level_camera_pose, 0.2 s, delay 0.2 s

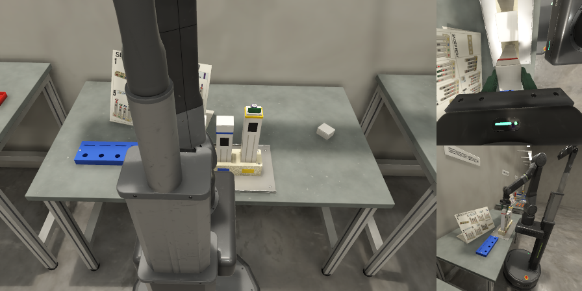R -143 627 784, 0 100 2, -1 2 -100, 46. Base. Camera 926, 1 72 70, 100 -2 0
R464657446500600502499502400046 B500500500

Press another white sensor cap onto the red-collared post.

R464658446500600500499500400036
